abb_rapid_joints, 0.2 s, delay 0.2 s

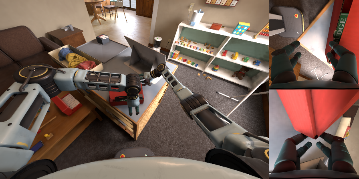R joints 50 12 -33 44 78 -71 -77, 621 -59 867, 13 73 -67, 11 66 75, 12, tips 19 -14 130, 19 14 131, -19 14 131, -19 -14 131. L joints 88 17 -101 107 82 -79 -85, 377 -7 917, 4 0 -100, 100 7 4, 76, tips 18 47 131, 19 -45 131, -19 -45 131, -19 45 131. Torso joints 721. Base. Head -3 53. Camera 129 -4 1417, 60 -3 -80, -5 -100 0
T_ROB_R: MoveAbsJ [49.8,11.6,-33.2,44.4,78.4,-70.5,-76.7], vmax, fine, tool0;
T_ROB_R: g_MoveTo 12.0;
T_ROB_R: Set_thumb [19.0,-14.1,130.5];
T_ROB_R: Set_index [18.6,14.1,131.3];
T_ROB_R: Set_middle [-18.6,13.8,131.0];
T_ROB_R: Set_ring [-18.6,-14.3,131.0];
T_ROB_L: MoveAbsJ [88.0,17.2,-101.4,106.9,82.3,-79.3,-85.1], vmax, fine, tool0;
T_ROB_L: g_MoveTo 75.5;
T_ROB_L: Set_thumb [18.2,46.5,131.0];
T_ROB_L: Set_index [18.6,-45.2,130.9];
T_ROB_L: Set_middle [-18.6,-45.3,131.1];
T_ROB_L: Set_ring [-18.6,44.9,131.0];
Set_torso [721.2];
Set_base [0.0,0.0,0.0];
Set_head [-2.9,52.6];

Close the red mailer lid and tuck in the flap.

T_ROB_R: MoveAbsJ [49.6,11.7,-33.2,44.7,78.3,-70.4,-76.3], vmax, fine, tool0;
T_ROB_R: g_MoveTo 11.7;
T_ROB_R: Set_thumb [19.1,-14.2,131.4];
T_ROB_R: Set_index [18.6,14.0,131.3];
T_ROB_R: Set_middle [-18.6,13.9,131.0];
T_ROB_R: Set_ring [-18.6,-14.1,131.0];
T_ROB_L: MoveAbsJ [87.8,17.0,-101.4,104.9,82.5,-79.1,-88.0], vmax, fine, tool0;
T_ROB_L: g_MoveTo 75.0;
T_ROB_L: Set_thumb [17.9,46.1,131.1];
T_ROB_L: Set_index [18.6,-44.9,130.9];
T_ROB_L: Set_middle [-18.6,-45.9,131.2];
T_ROB_L: Set_ring [-18.6,48.9,130.2];
Set_base [0.1,0.1,0.0];
